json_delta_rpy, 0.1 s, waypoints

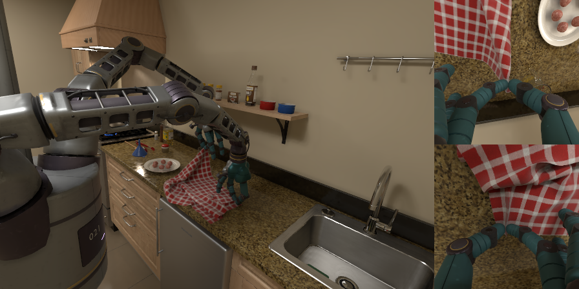R 682 442 30, 6 9 -99, -53 85 4, 0, tips 0 -17 232, 37 124 232, 0 11 234, -37 125 232. L 486 776 209, 0 25 -97, -70 69 18, 0, tips 0 18 231, 37 -125 232, 0 -8 234, -37 -124 232. Camera 541 -620 669, 2 95 -31, 100 0 7

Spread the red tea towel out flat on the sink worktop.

{"right": {"position": {"x": -0.3, "y": 0.1, "z": -2.5}, "rotation": {"roll": -0.5, "pitch": 0.1, "yaw": -0.3}, "thumb": {"thumb_x": 0.0, "thumb_y": 11.2, "thumb_z": -4.5}, "index": {"index_x": 0.0, "index_y": -0.1, "index_z": 0.1}, "middle": {"middle_x": 0.0, "middle_y": -17.2, "middle_z": -7.4}, "ring": {"ring_x": 0.0, "ring_y": 0.4, "ring_z": -0.3}}, "left": {"position": {"x": -0.6, "y": 0.0, "z": 0.1}, "rotation": {"roll": -0.5, "pitch": -0.3, "yaw": 0.0}, "thumb": {"thumb_x": 0.0, "thumb_y": -8.3, "thumb_z": -3.5}, "index": {"index_x": 0.0, "index_y": -0.7, "index_z": -0.9}, "middle": {"middle_x": 0.0, "middle_y": 14.9, "middle_z": -7.1}, "ring": {"ring_x": 0.0, "ring_y": -0.6, "ring_z": -0.8}}}
